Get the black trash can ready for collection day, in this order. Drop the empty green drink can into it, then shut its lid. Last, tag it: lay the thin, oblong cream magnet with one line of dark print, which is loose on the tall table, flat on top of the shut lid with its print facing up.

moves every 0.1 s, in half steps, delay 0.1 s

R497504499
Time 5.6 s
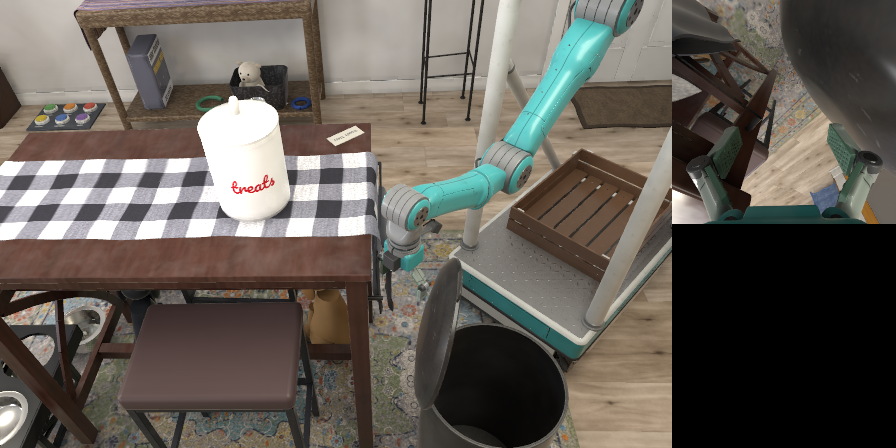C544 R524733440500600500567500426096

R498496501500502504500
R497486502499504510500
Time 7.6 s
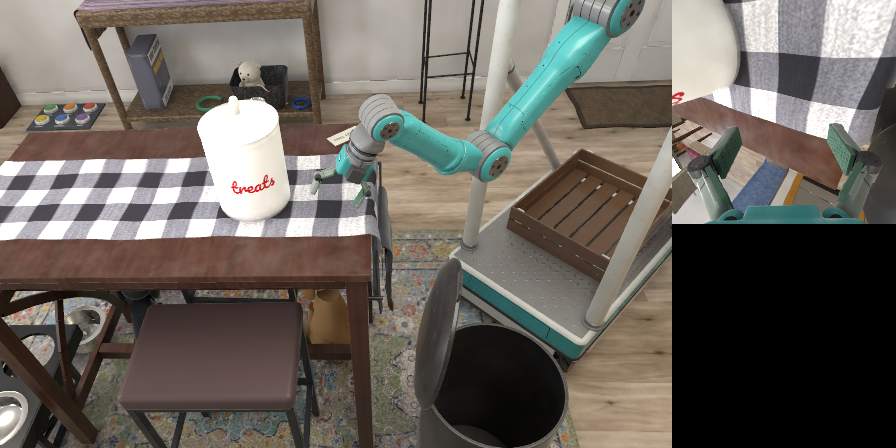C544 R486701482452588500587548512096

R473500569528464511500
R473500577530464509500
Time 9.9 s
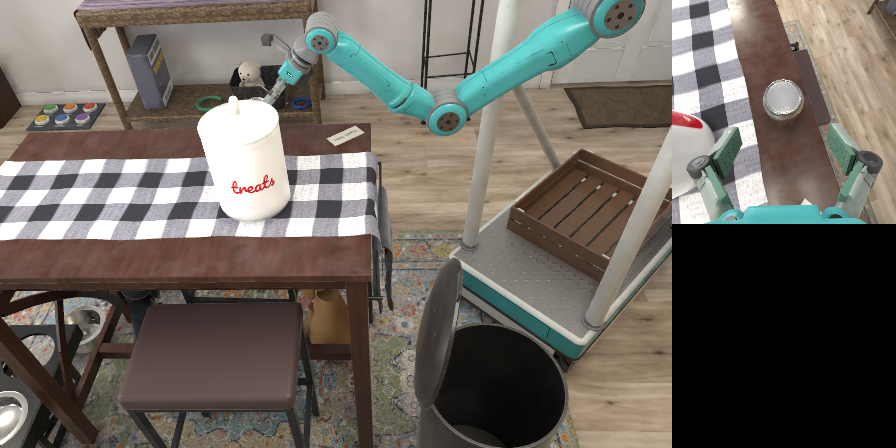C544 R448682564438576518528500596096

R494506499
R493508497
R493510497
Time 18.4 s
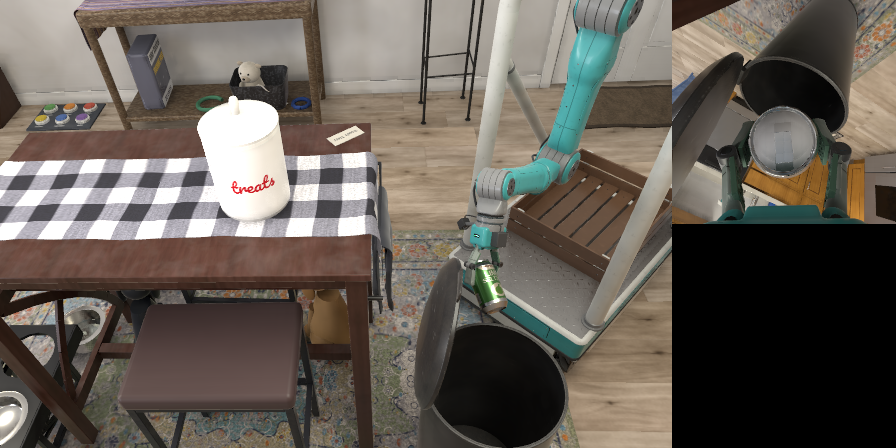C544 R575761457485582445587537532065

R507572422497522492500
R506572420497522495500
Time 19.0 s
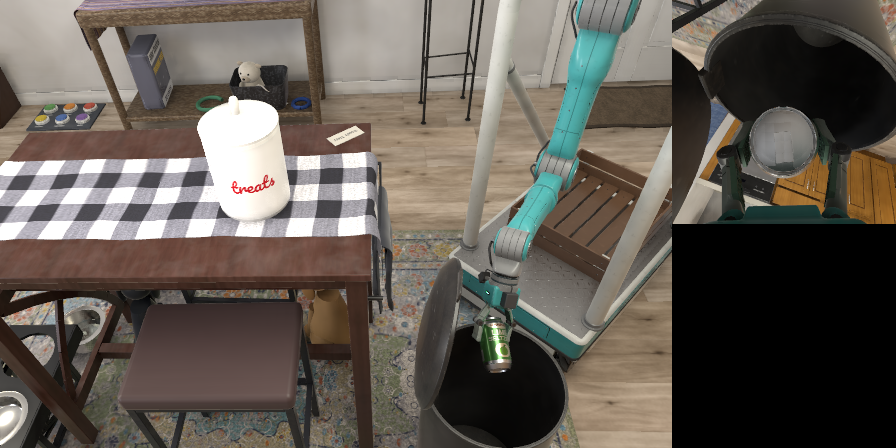C544 R578782433478582447595531510065

R500548448498514497500
R499532465499510498500
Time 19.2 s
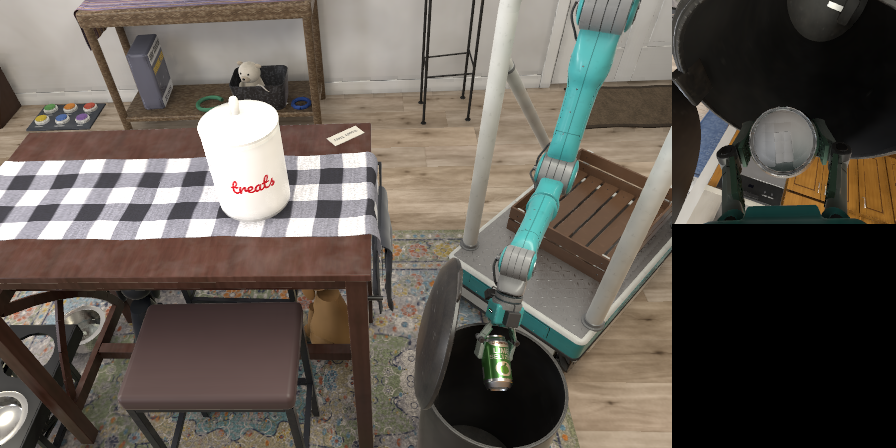C544 R579789426476582448596529503065

R498516482
hold
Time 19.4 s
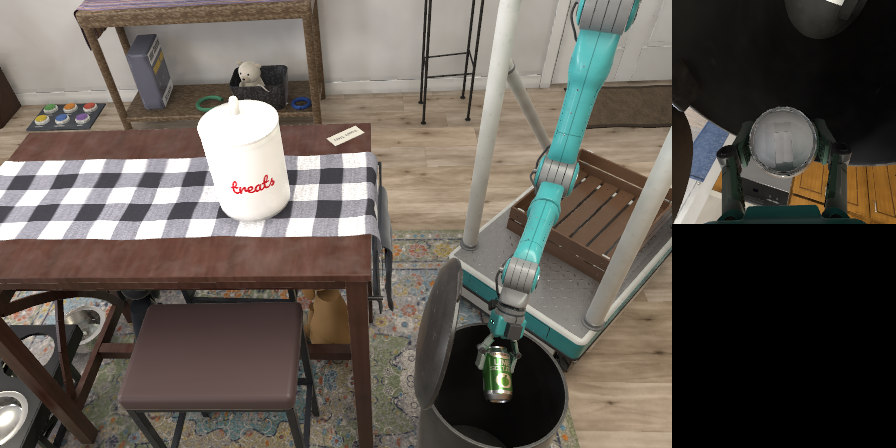C544 R579793422475582449596528499065

hold
hold
hold
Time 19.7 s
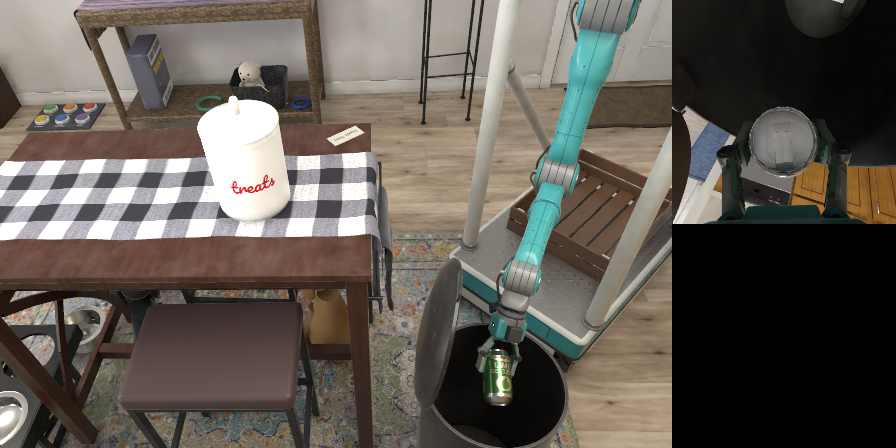C544 R579793421475582449596529498065

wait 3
R497502502500502500511
hold
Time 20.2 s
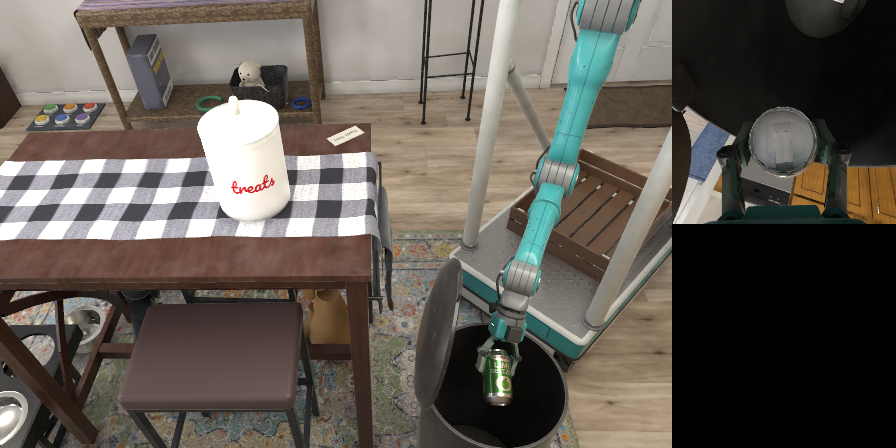C544 R579793421475582449596529498065

hold
hold
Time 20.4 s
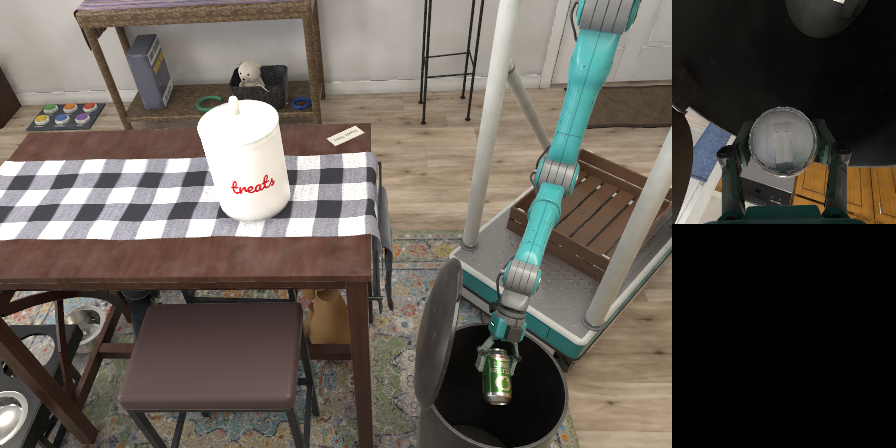C544 R579793421474582449596529498065

hold
hold
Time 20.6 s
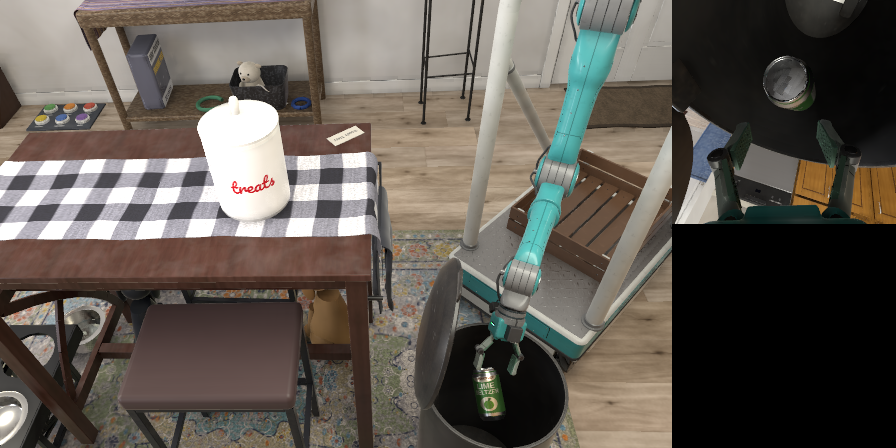C544 R579793421474582449596529498076

R497494499
R496480498500500504500
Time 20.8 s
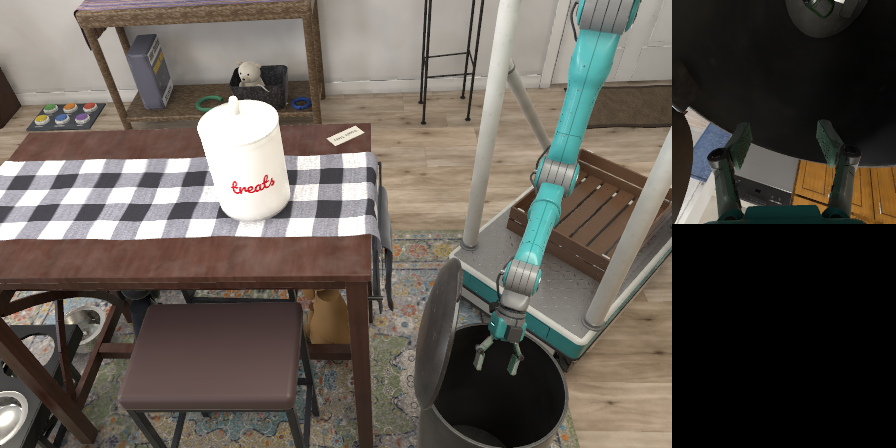C544 R579793421474582449596529498076

R495456496503500508500
R494432494505502511500
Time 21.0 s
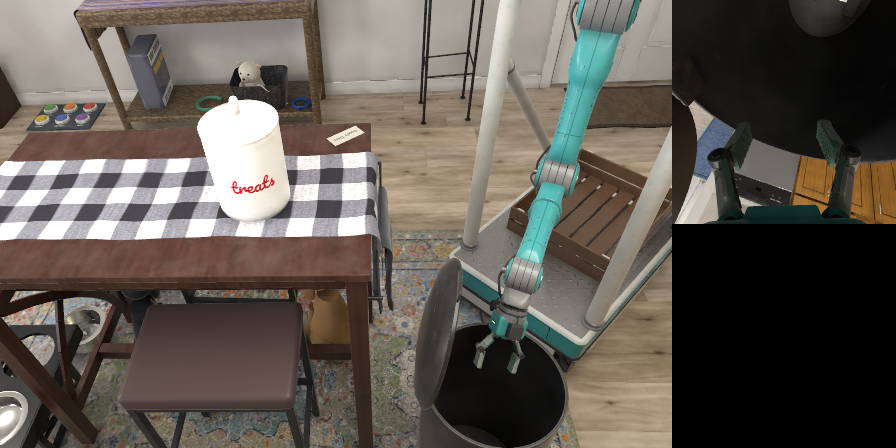C544 R579789421472582450595531498076

R491412494505504516500
R491404494505506516500
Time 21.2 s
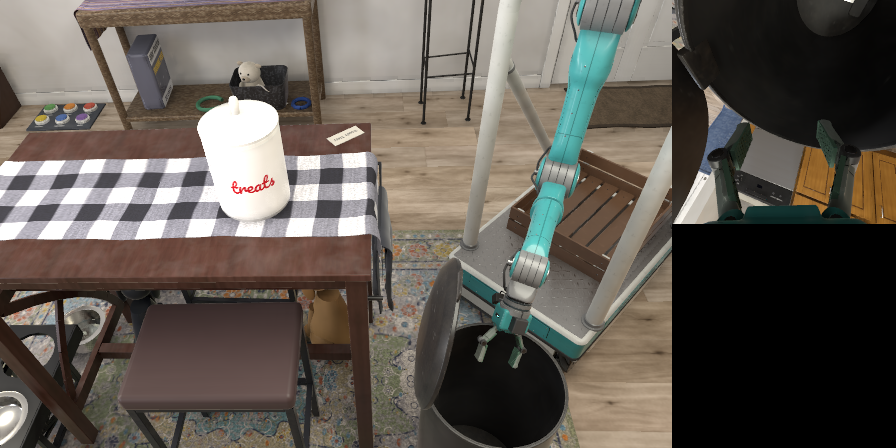C544 R578780420468581451593536498076

R488400493507508515500
R488398493509508513500
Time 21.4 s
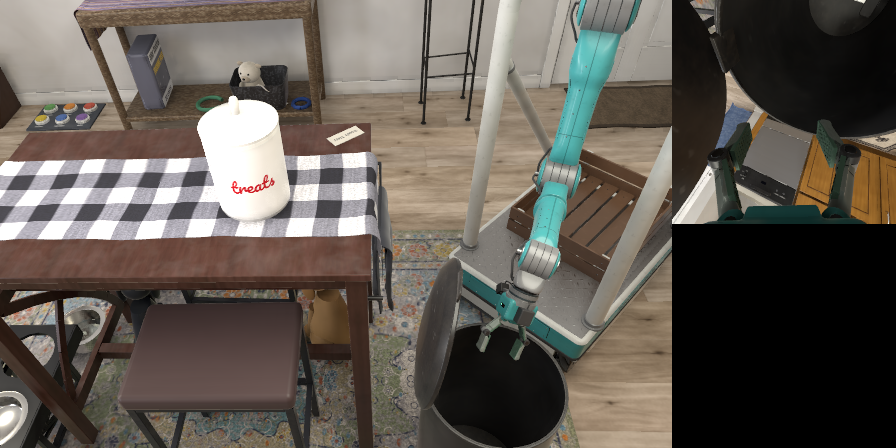C544 R577769420462580454591541496076

R490400495509508513500
R490400495508510512500
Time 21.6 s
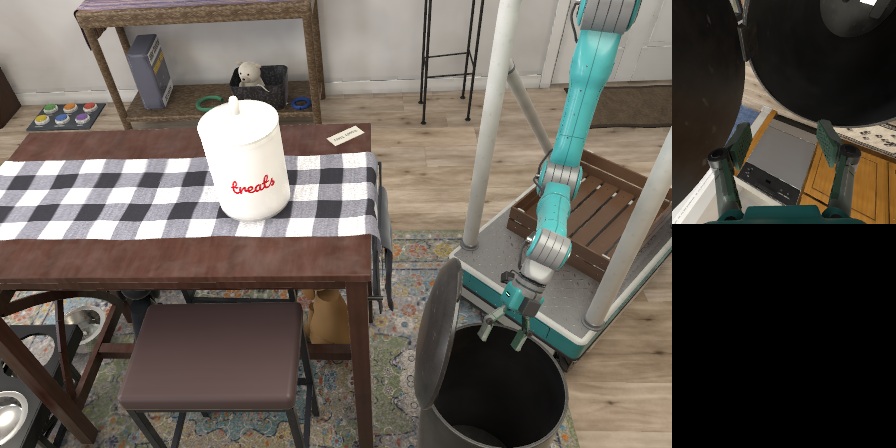C544 R576758419456579457589546495076

R491398494508510512500
R491398494509512511500
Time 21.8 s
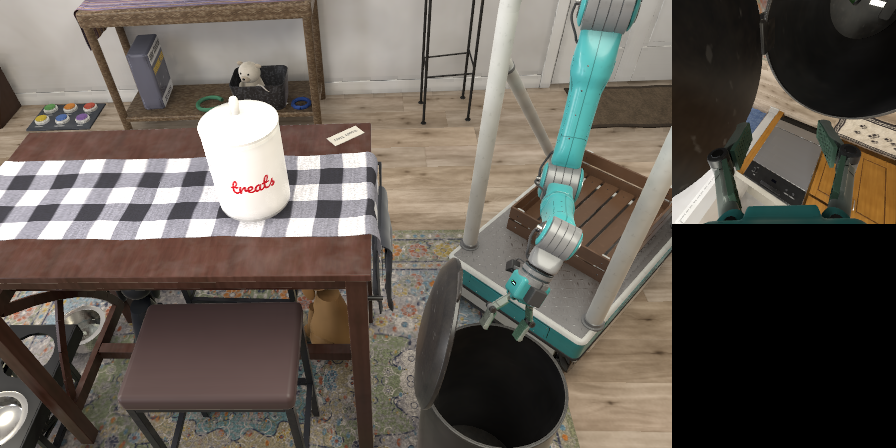C544 R575743419450578462586551493076

R490400495509512511500
R488398496508514509500
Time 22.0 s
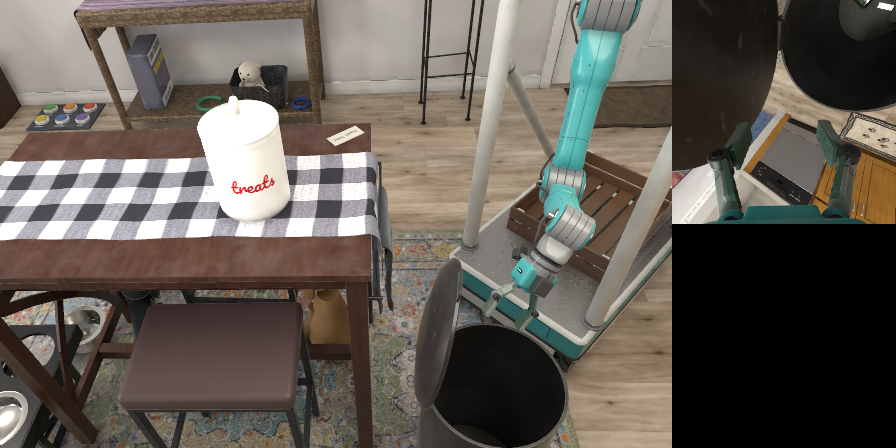C544 R575732418445577467583555491076

R480402498509516506500
R469404500507518503500
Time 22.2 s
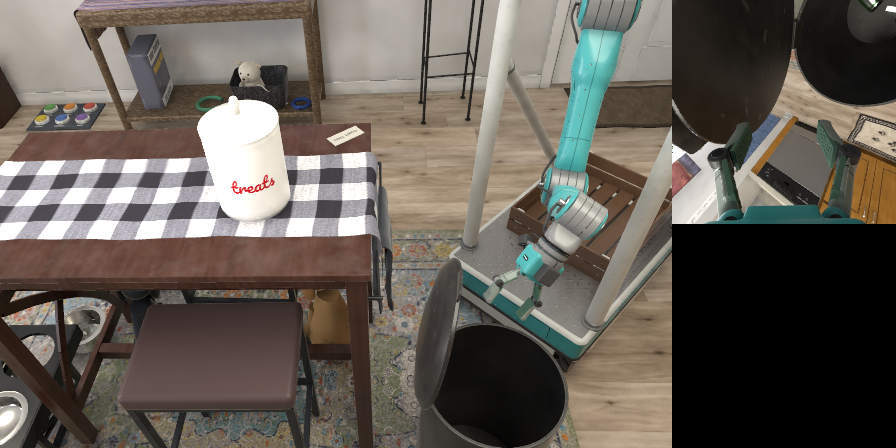C544 R574724418442576471581557488076

R454412503506520498500
R439422505504522495500
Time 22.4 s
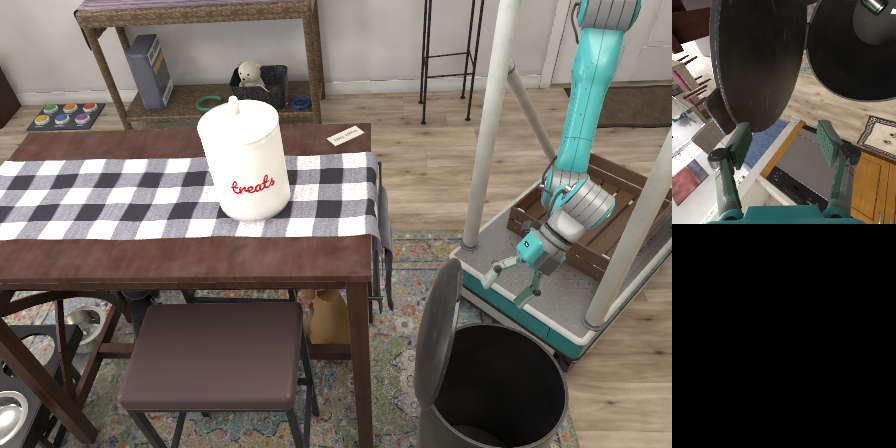C544 R569711418440577478580557483076

R433444507503522493500
R436472508502518492500
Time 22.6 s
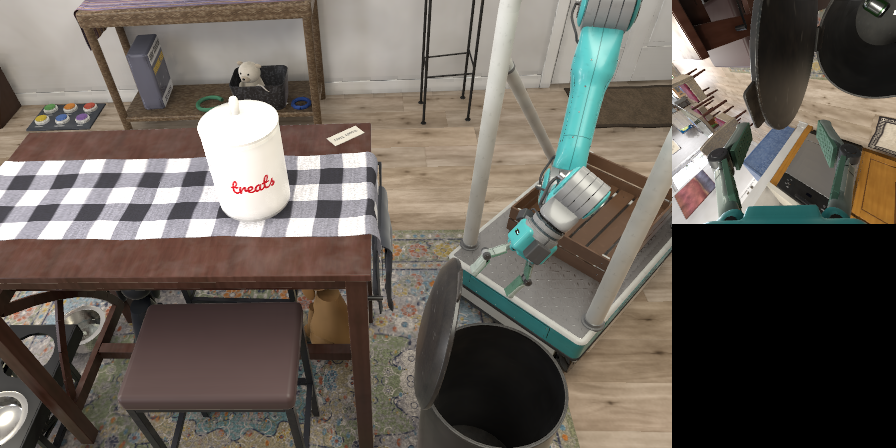C544 R562704419440579484580556476076

R444504505502512492500
R457532504500506496500
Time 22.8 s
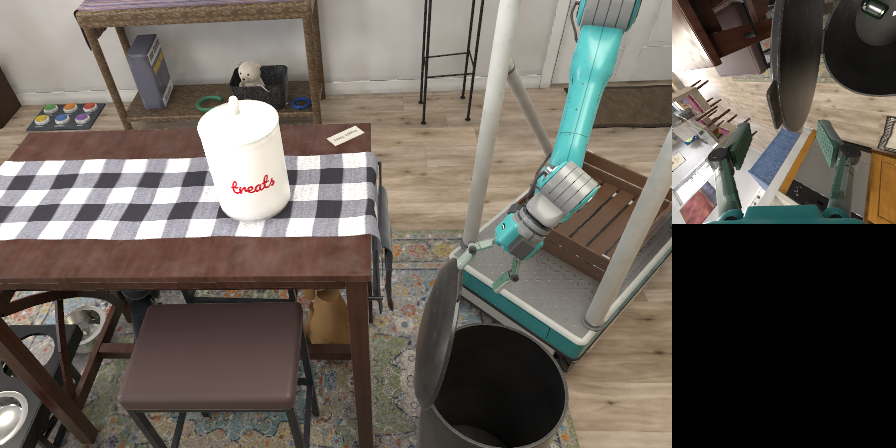C544 R557703420442580487580554473076

R472544501499502498500
R483540499
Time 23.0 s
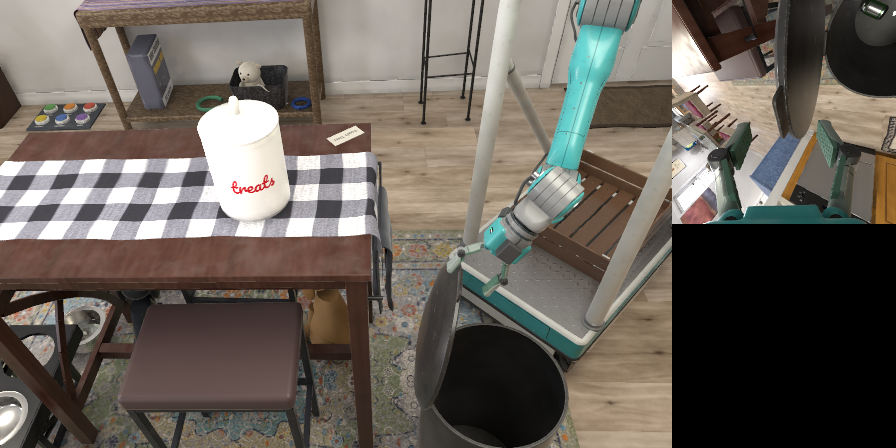C544 R553707420443581488580553472076

R490524499500500500500
R496512500
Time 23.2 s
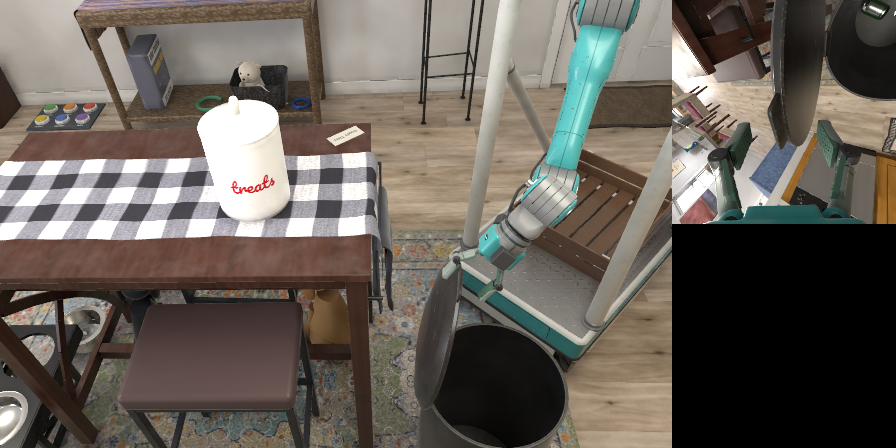C544 R552710420443581488580552472076

hold
hold
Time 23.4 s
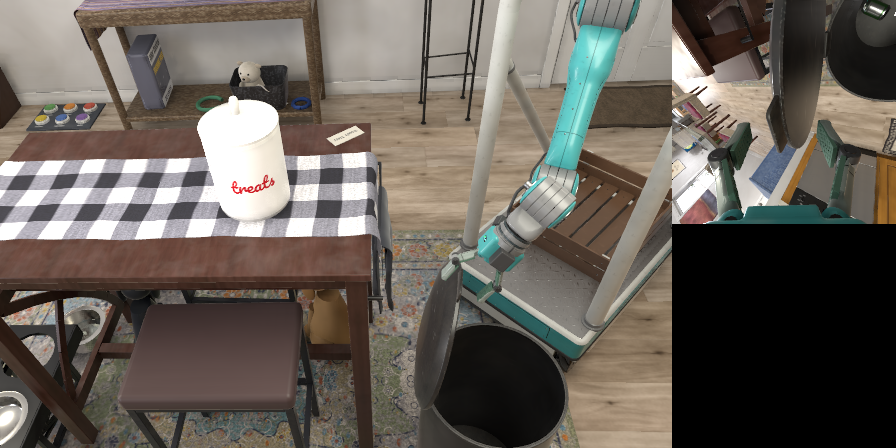C544 R552711420443581488580552472076

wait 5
R508506497501500502460
R518508495499498503500
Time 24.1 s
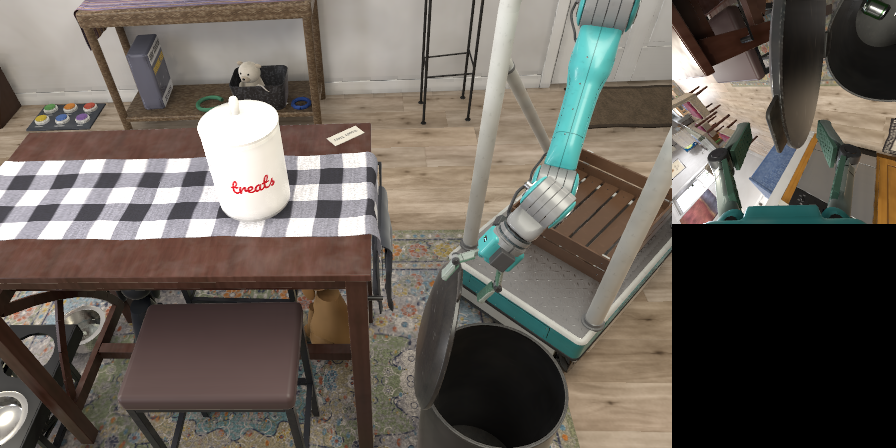C544 R552711420443581488580553472076

R535512492500496504500
R548518490503496508500
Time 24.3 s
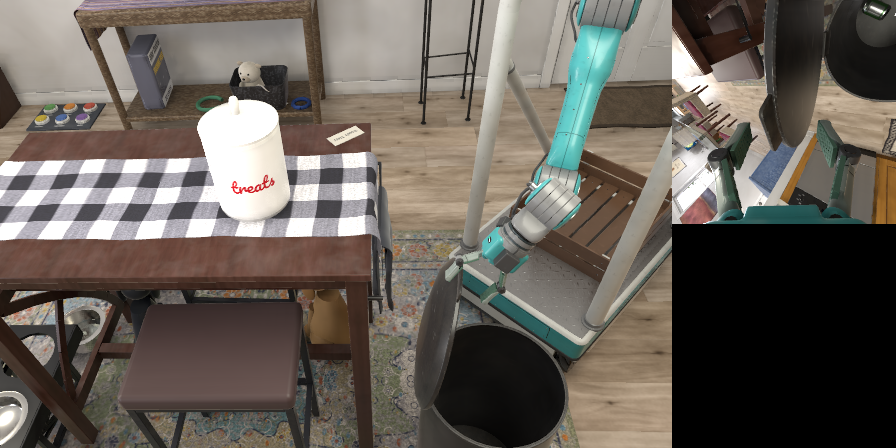C544 R554711419442580487580553472076

R566526484503496512500
R576536482503494512500
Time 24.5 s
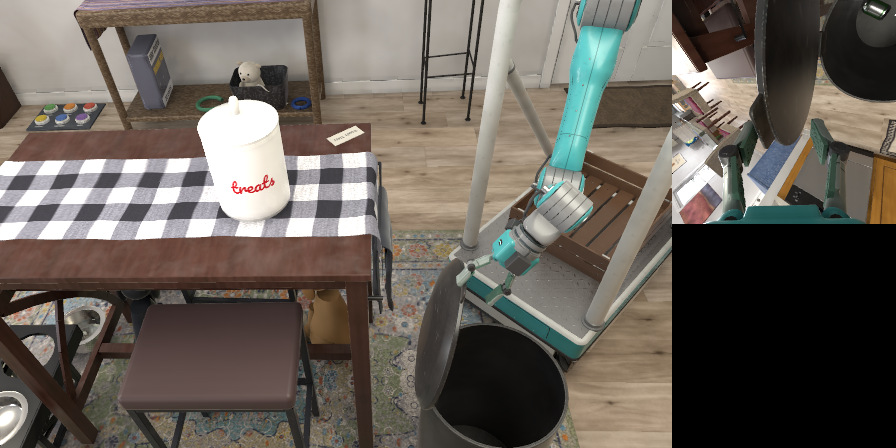C544 R560712418440579487579556474054

R581544482503492512500
R584550482503494512500
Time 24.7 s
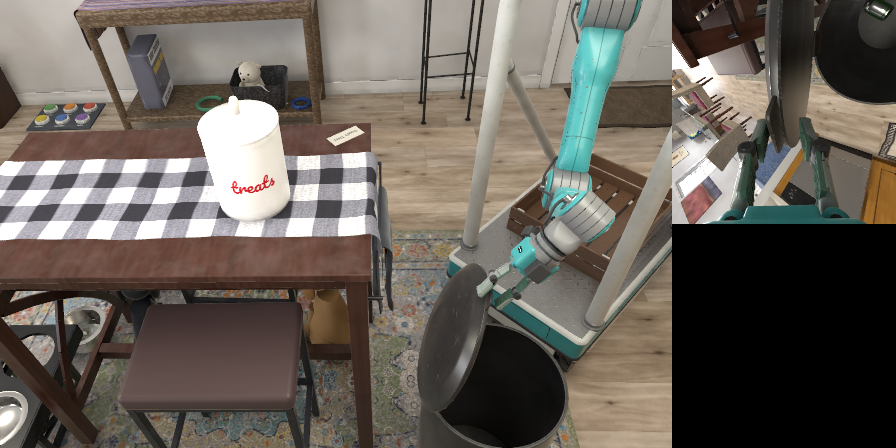C544 R570717416436575486576561477036

R585556481504494514500
R580560480504492514500
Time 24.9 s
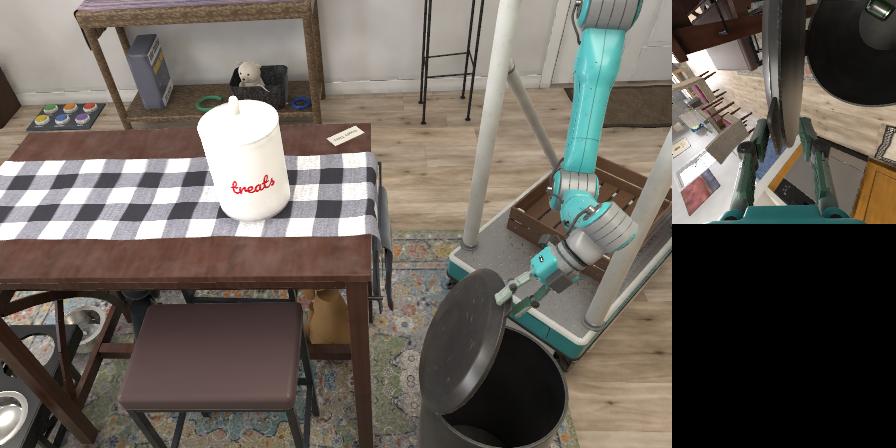C544 R578721414433573486574564479036

R574568482504492514500
R572572483506492513500
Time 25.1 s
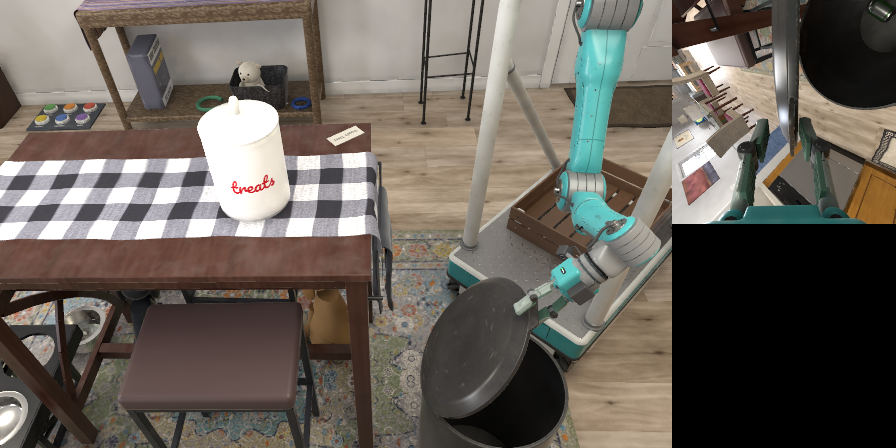C544 R589729411428568485570570483036

R569578485505492511500
R564582485505492511500
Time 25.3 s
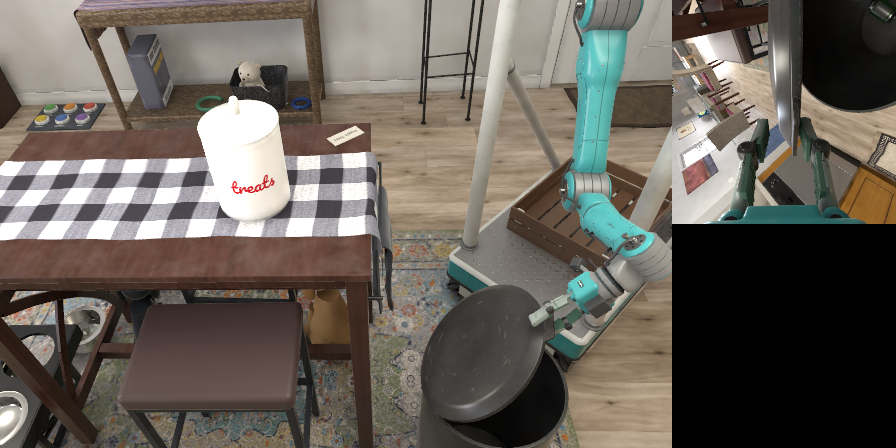C544 R595735410426566485567573486036

R557584485506492513500
R552588486506492513500
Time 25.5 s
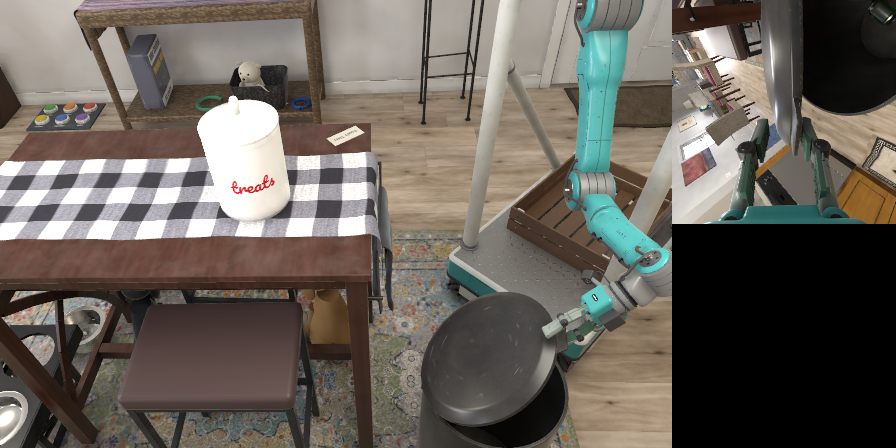C544 R602744408424562484564576489036

R547592489508492512500
R544594491508492512500
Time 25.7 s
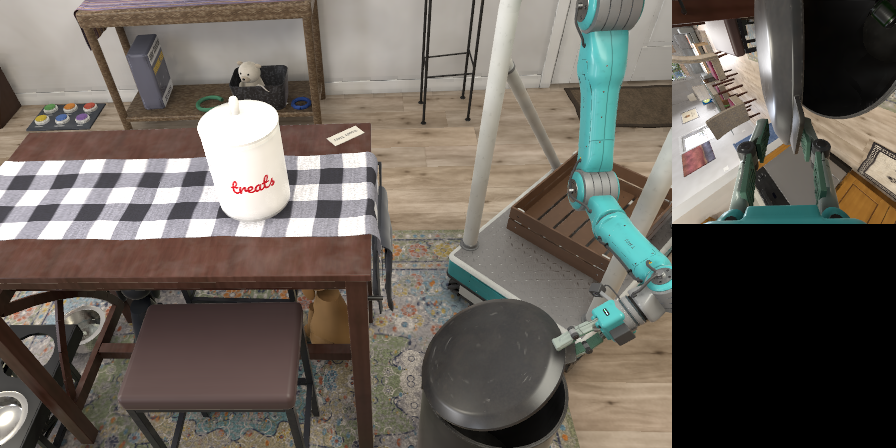C544 R610755406420558483559580494036

R538592492508494512500
R532586494508494512500
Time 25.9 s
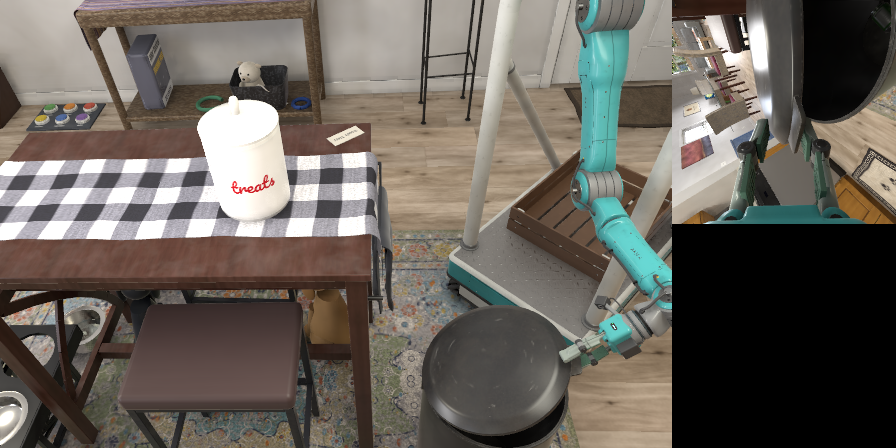C544 R615766405418554483555583498036

R526578496506492510500
R522570498506494510500
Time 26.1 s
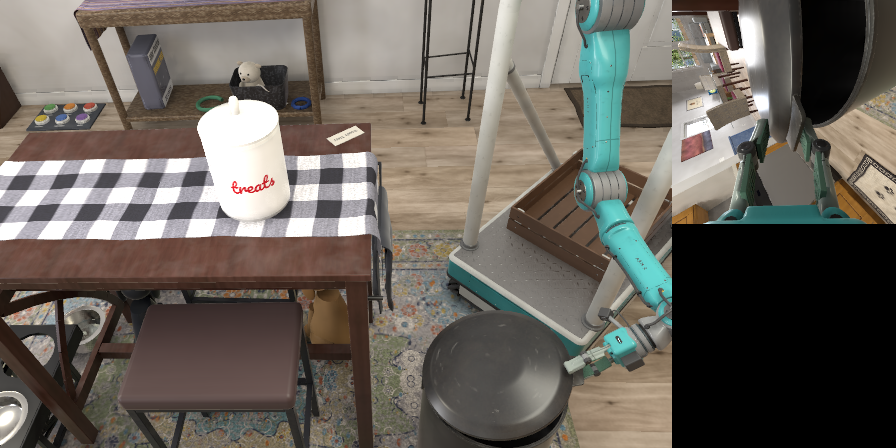C544 R617772404416551483552585500036

R516560499507496507500
R512552500505496504500
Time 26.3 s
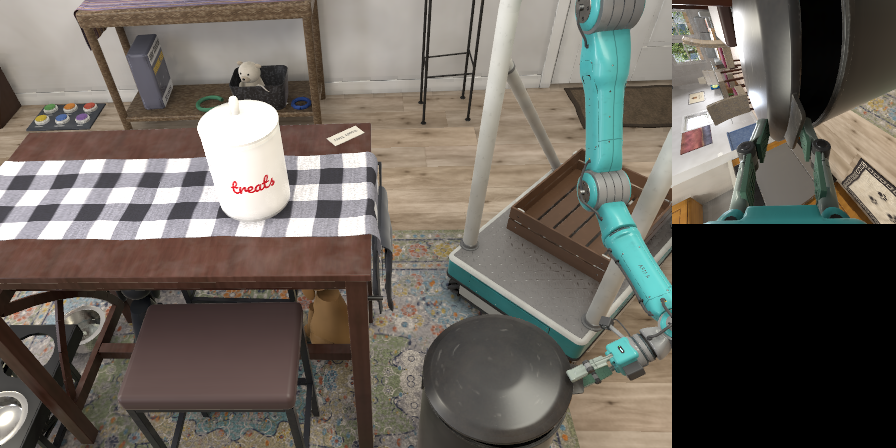C544 R620782404414547482547588504036

R506544501505496504500
R506540501505496504500
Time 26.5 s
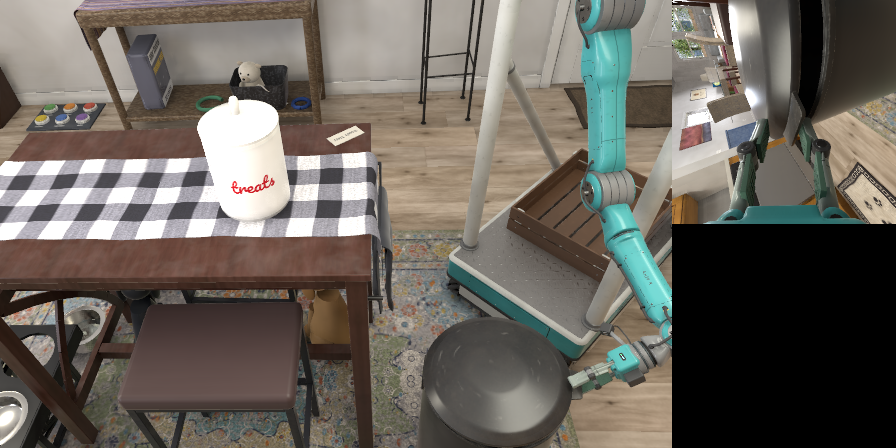C544 R621786404413546482546589506036

R507534500502496503500
R511526502502498503500
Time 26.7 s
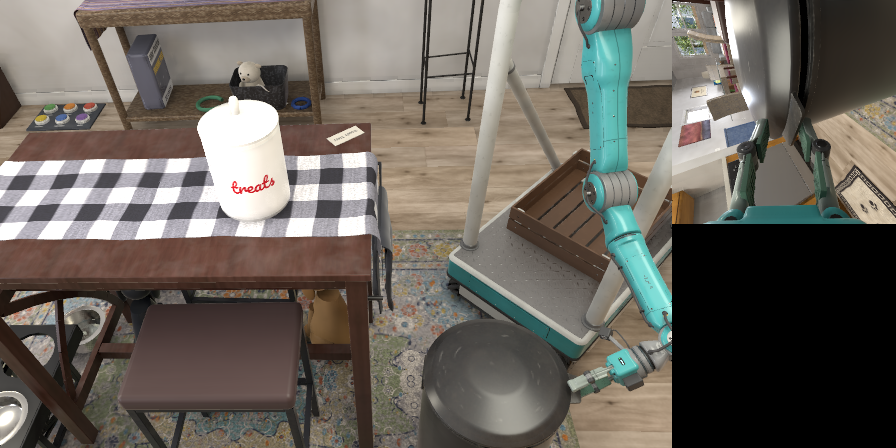C544 R622790404413545482544589508036

R522516505
R530508507503500501500
